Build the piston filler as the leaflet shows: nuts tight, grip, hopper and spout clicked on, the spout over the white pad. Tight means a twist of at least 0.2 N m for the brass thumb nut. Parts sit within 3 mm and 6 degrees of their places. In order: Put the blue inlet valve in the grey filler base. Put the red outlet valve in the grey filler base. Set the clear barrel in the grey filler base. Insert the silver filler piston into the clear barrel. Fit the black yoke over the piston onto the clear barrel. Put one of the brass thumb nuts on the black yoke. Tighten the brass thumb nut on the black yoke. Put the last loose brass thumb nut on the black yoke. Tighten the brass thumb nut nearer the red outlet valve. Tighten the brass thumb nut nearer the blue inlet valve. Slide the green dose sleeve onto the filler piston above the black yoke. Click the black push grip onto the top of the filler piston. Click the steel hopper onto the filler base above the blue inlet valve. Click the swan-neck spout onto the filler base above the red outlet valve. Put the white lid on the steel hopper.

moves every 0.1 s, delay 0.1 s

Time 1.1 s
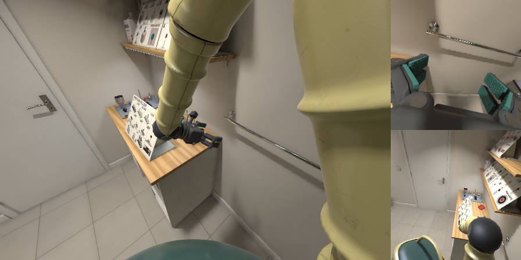C537 R518596365578547541549496413112e519469292

hold
Re507501506
Re518502514
Re526504519
Re526505519
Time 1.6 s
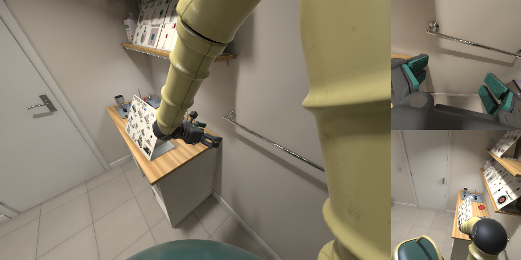C537 R518596365578547541549496413112e526470296

hold
hold
hold
B500500501
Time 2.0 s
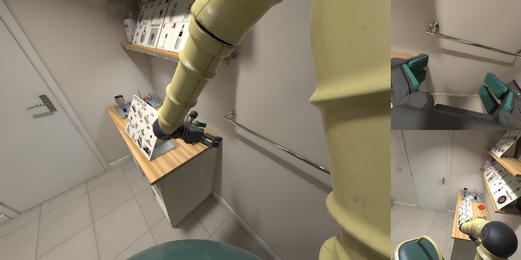C537 R518595365578547541549496413112e529471299

B500500505
B500500512
B500500519
B500500526
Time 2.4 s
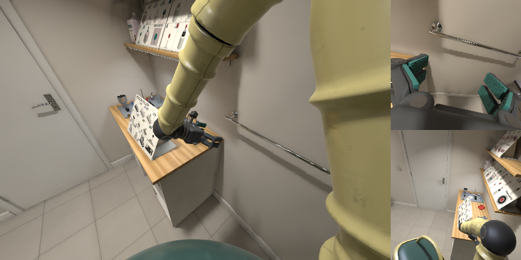C537 R518595365578547541549496413112e529471299

R499500500 B500500533
B500500539
B500500546
B500500551
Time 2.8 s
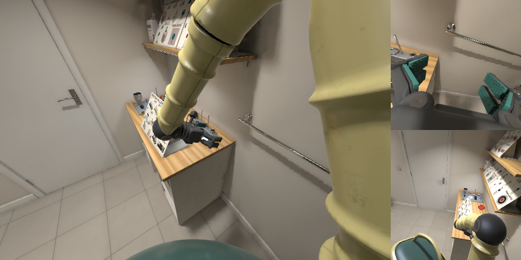C537 R518596365578547541549496413112e529471299

R499500500 B500500557
B500500562
B500500567
R499499500 B500500571
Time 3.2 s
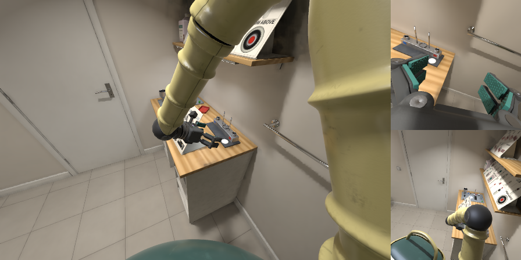C537 R518596365578547541549496413112e529471299

B500500575
R499500499 B500500579
B500500581
R499500500 B500500582
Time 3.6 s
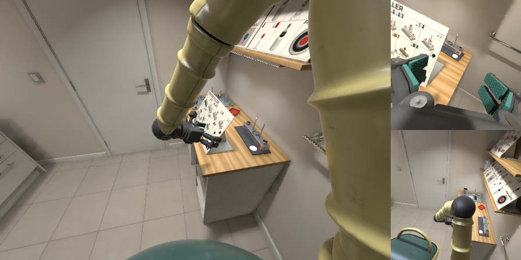C537 R517596365578547541549496413112e529471299

B500500584
B500500585
B500500584
B500500585
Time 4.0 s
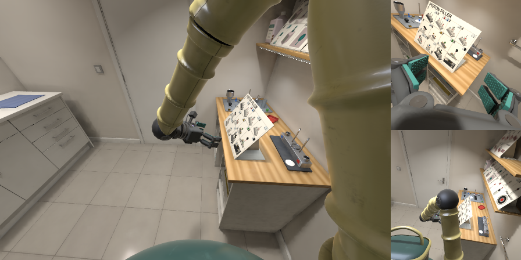C537 R517596365578547541548496413112e528471299

B500500584
B500500582
B500500579
B500500577
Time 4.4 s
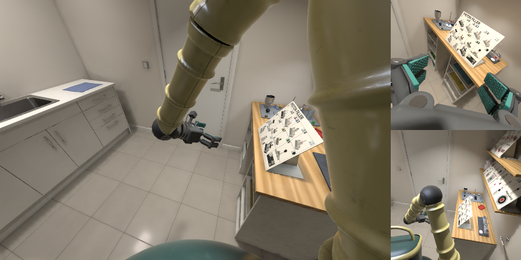C537 R517596365578547541548496413112e528471299

B500500573
B500500570
B500500565
B500500560
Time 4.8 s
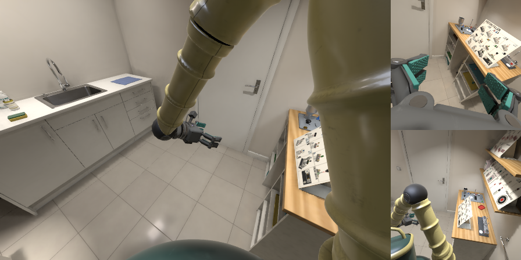C537 R517596365578547541548496413112e529471299

B500500555
R501500499 B500500550
B500500544
R501499500 B500500538
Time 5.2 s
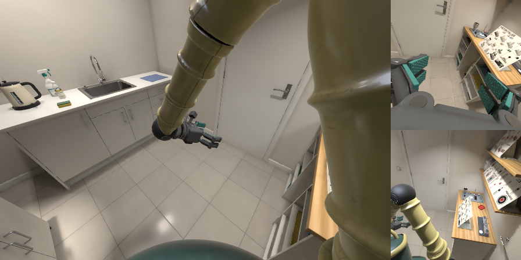C537 R517596365578547541549496413112e529471299

B500500531
R501500500 B500500525
B500500517
R501500500 B500500510
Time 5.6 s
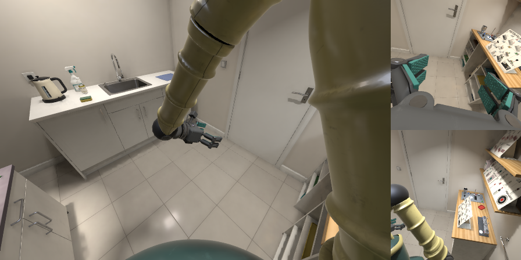C537 R518595365578547541549496413112e529471299

hold
hold
hold
B503500501
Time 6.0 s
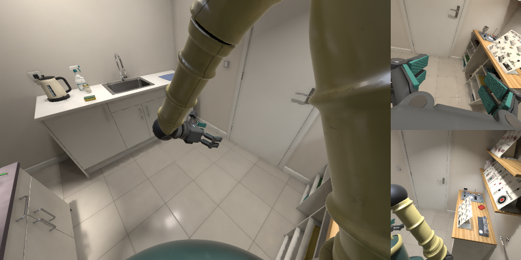C537 R518595365578547541549496413112e529471299

B510500505
B518500509
B527500513
B536501517
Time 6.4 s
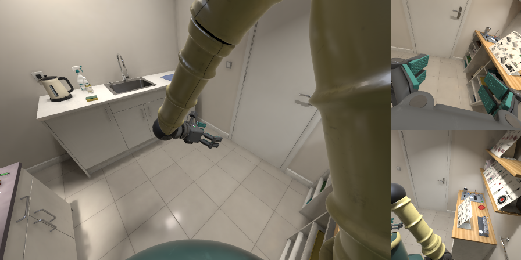C537 R518595365578547542549496413112e529471299

B542501520
B550501522
R499500501 B556501526
B562502529
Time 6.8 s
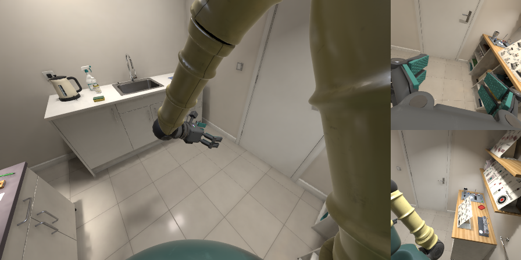C537 R518595365578547542549497413112e529471299

B565502531
B568502531
B570502532
R500501501 B570502532
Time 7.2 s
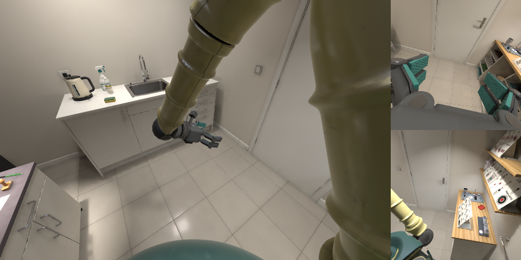C537 R518595365578547541549496413112e529471299

B570502532
B568502531
B566502530
B561502528
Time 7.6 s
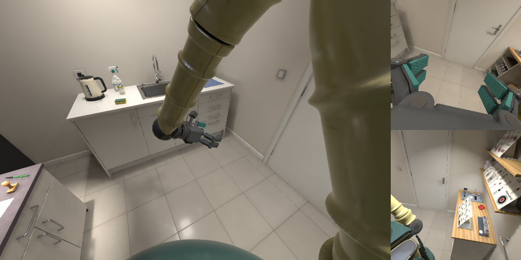C537 R518596365578547541549496413112e529471299

B555501526
B550501523
B542501520
B534501516
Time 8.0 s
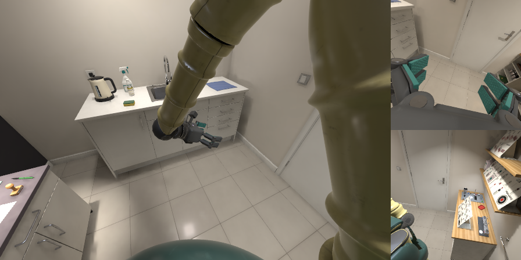C537 R518596365578547541548496413112e529471298

R501499498 B526501512
B518500507
B509500503
R500499498 B504500500
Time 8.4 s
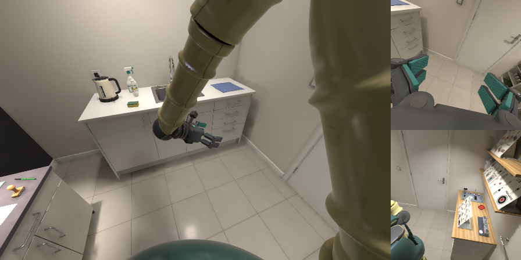C537 R518596365578547541548496413112e529471298

B504500496
B507500492
B511500487
B515500481
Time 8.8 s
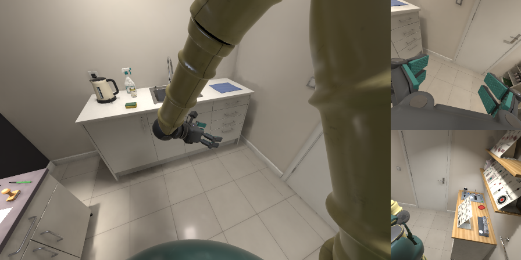C537 R518595365578547541549496413112e529471299

B519500476
R501500500 B523500472
B526499467
B530499462
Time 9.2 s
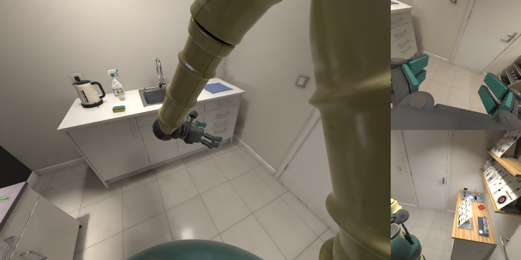C537 R518595365578547541549496413112e529471299

B534499460
B538499456
B540498452
R501500500 B544498447
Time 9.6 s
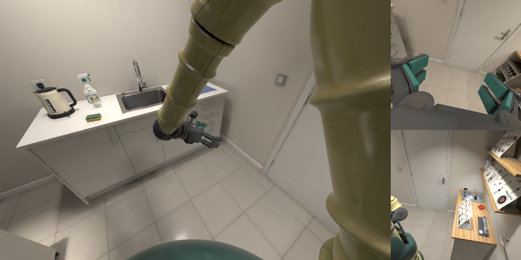C537 R518595365578547541549496413112e529470299

B547498445
B550497442
B552497438
B555497435
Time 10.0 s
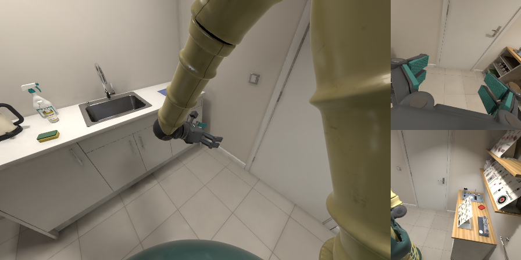C537 R518595365578547541549496413112e529470299

R501500500 B558496432
B560496429
B563496428
B565496425
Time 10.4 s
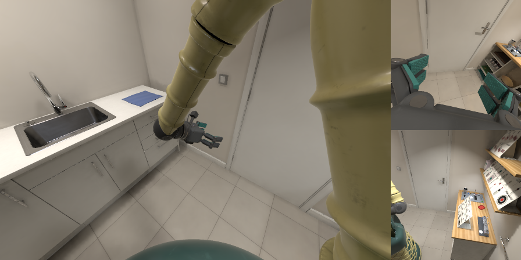C537 R518596365578547541549496413112e529470299

B566495422
B568495420
B570494419
B570494418
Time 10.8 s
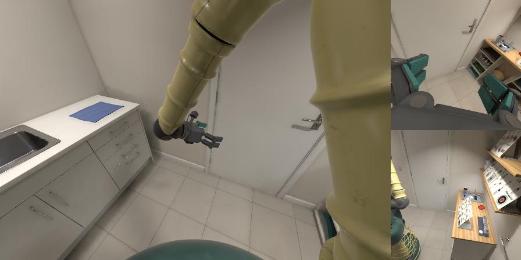C537 R518596365578547541549496413112e529470299

R501499499 B572494418
B572494417
B574494414
B574494415
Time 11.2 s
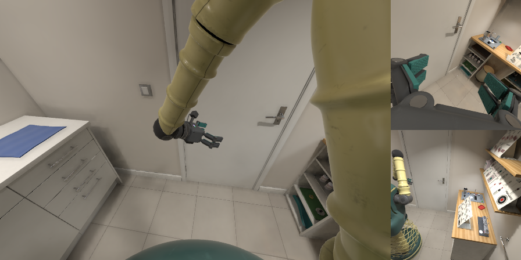C537 R519595365578547541549496413112e529470299

B575494413
B574493414
B573493414
B573494417
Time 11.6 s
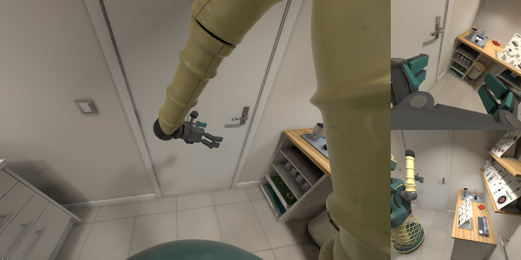C537 R519596365578547541548496413112e529470299

B573494416
B573493415
B571493417
B570494419
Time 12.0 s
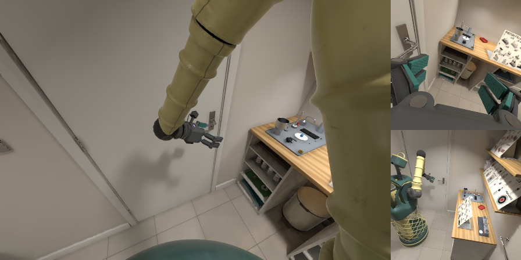C537 R519595365578547541548496413112e529470299

B569494422
B567494424
B566495426
B564495428
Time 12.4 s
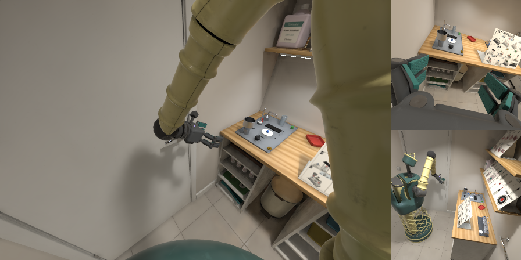C537 R519595365578547541549496413112e529470299

B562495430
B559496434
B557496437
B555496439
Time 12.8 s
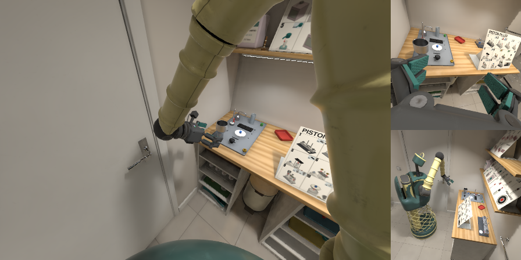C537 R518595365578547541549496413112e527470296

B552497443
R500500500 B549497448
B546497450
B542498454
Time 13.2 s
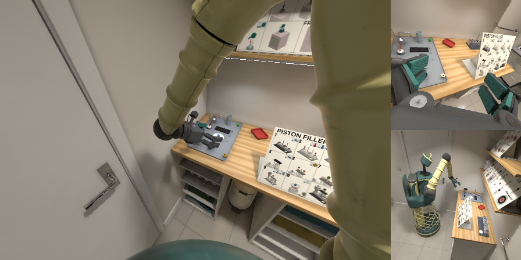C537 R518596365578547541549496413112e529470299

B540498458
B537498461
B533499465
R499499499 B530499470
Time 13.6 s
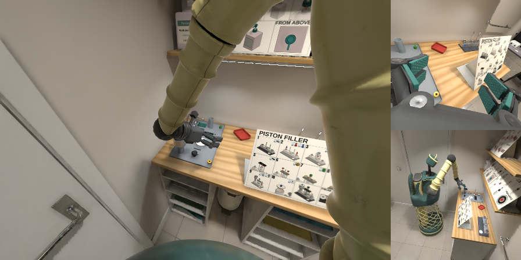C537 R518596365578547541549496413112e529470299

B526499473
B523500478
B519500482
B515500484
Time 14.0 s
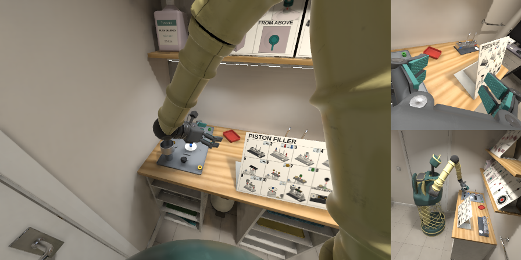C537 R518596365578547541549496413112e529470299

R499499499 B511500487
B508500491
R499500499 B504500494
hold
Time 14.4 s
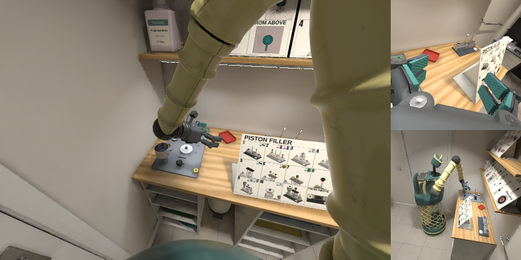C537 R518596365578547541549496413112e529470299

hold
hold
hold
hold
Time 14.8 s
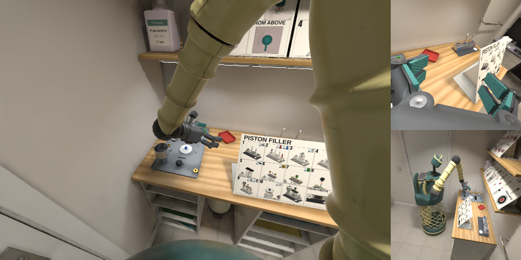C537 R518596365578547541549496413112e529471299

hold
hold
hold
R500503499500501501500
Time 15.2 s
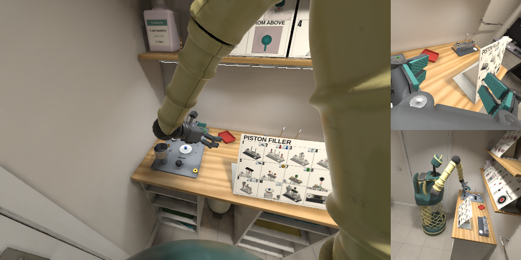C537 R518595365578547541549496413112e529471299

R499506496499502504500
R498510493498503506500
R497514491497504508500e508501504
R495518488496506511500e509502505
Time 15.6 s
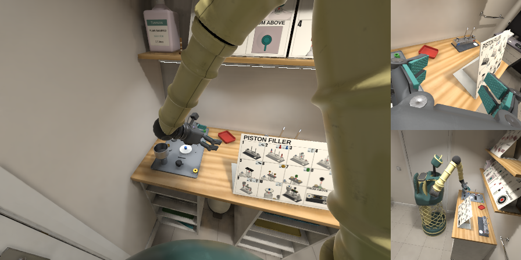C537 R517600363575554537545498411112e531471301

R492520485496508513500e513502507
R491522483495510515500e516503510
R488525480495511517500e519504511
R484526477494513519500e522505512
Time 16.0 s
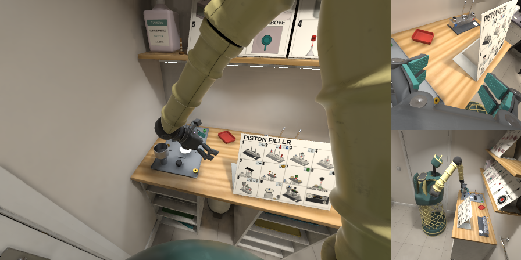C537 R513610355566572523532500405112e537472304

R479525475493515521500e525506513
R475523473493518523500e528507514
R471521472492520524500e530508515
R467518472492522524500e532510516
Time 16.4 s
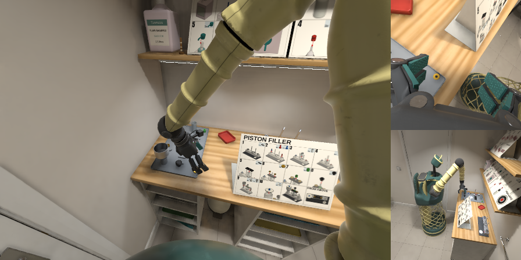C537 R503620344543590501507497400112e547475310

R462513473491525525500e534512517
R458507476490527525500e536513516
R455501479490529525500e538515517
R454496484489531524500e539517516
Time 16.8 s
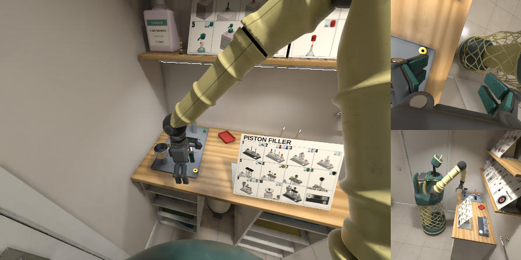C537 R485623333505598479472481406112e560480316

R454490490488534524500e540519516
R456484498487535523500e542520515
R458478505486537522500e543522515
R463475512485538521500e543524514
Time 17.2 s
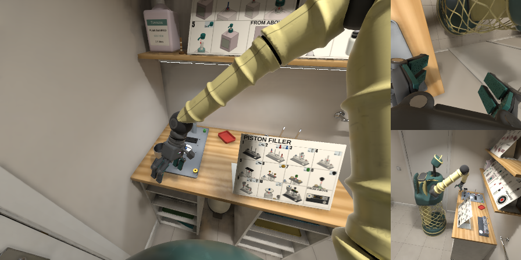C537 R466617332461587471440452436112e575487322

R467473518483538520500e542525513
R473473524482538518500e540526512
R479473529481539516500e540528511
R487474533480538515500e539528509
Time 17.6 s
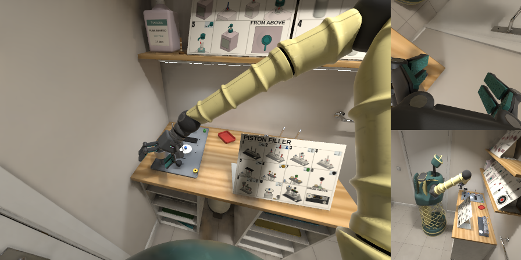C537 R454606341427567484434426490112e590496326

R495477536479538513500e538529508
R502482537479537511500e537529507
R508487537478536510500
R515492535478534509500
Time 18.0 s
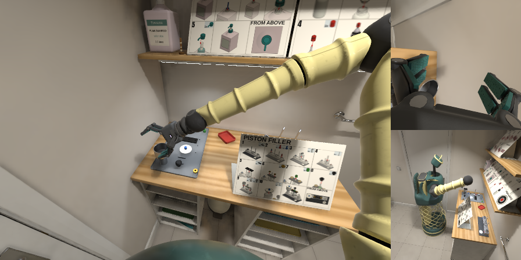C537 R454598357416553509456423546112e603507328

R520497533477533507500e533529502
R524502529477531506500e531529501
R528507527477530504500e529528500
R530509523478528503500
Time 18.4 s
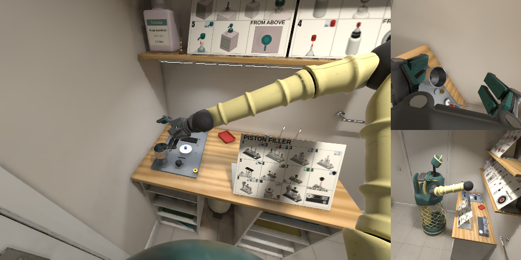C537 R464598370420553530493443582112e616517328

R529512516480525502500e523522498
R528513512481523502500e522522498
R526514508481521501500e519520498
R525514505483518500500e516516497
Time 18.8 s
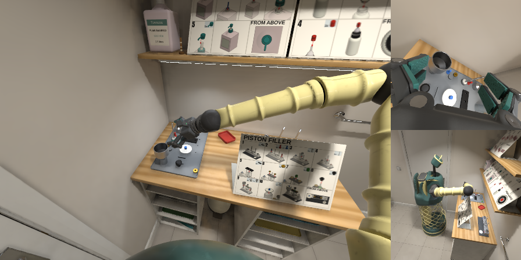C537 R476604376431561539526471592112e625526327

R523514501484516500500e515514496
R520511500486514500500e513511496
R518511499487512499500e510510497
R515510498490510499500e507508498
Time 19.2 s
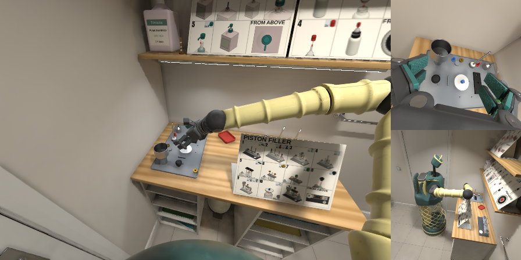C537 R486609376439570538545491589112e631532326

R512508497492508499500e507506498
R509506497493506499500e506505498
R506504498495504499500
R503502499
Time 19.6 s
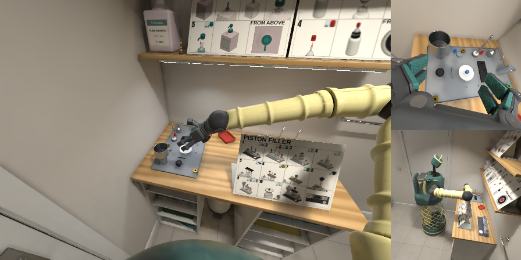C537 R490612375444574537554499584112e634534325

R501500500499500500500
hold
hold
hold
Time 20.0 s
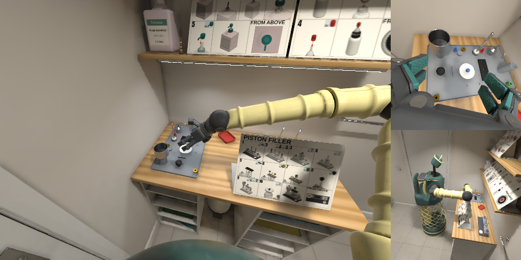C537 R490612375444574536554500584112e634534324

hold
R499500499
R498500499
hold
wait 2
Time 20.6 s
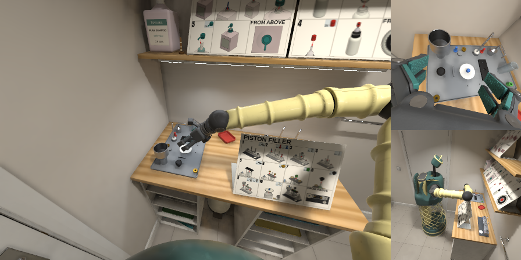C537 R490612375444574536554500584112e634534325

R493502507499497498492
R484506514498494496460
R473514522497490494460
R465521528497486494460e460513533
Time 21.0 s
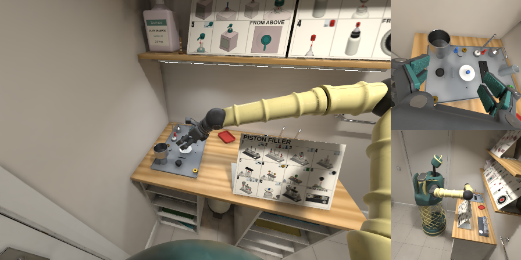C537 R485614379445577531549500587089e625533331

R461524533498483494462e456527538
R459527534498481495470
R455528530499481495500
R453529524500481495500
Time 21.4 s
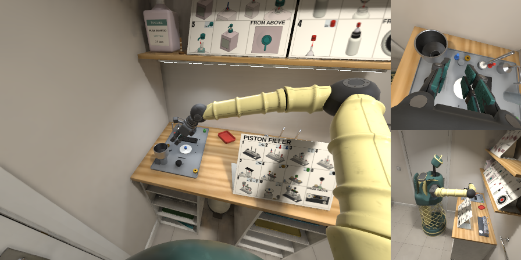C537 R468625393446583513524500597030e605547347

R456527515500483496500
R463524506500486497500
R475519500501490498500
R486513498501495499500
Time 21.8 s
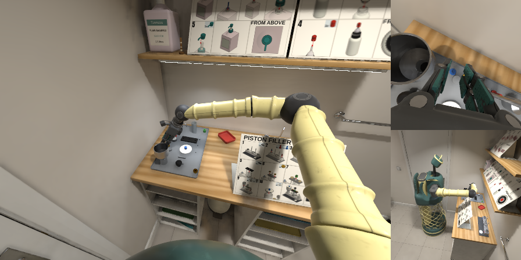C537 R451637398450586499500501600030e588559355

R494507498501498500500
R497503499
hold
hold
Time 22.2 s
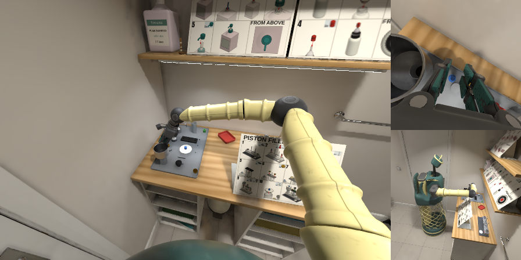C537 R448639398450587498497500600030e586560356

R500500499
R501500500
R501500500
hold
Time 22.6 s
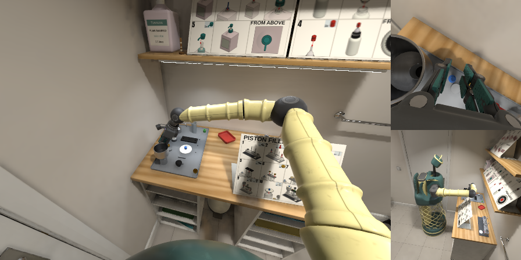C537 R448640398450587499497500600030e586560356

hold
R501500500
hold
hold
hold
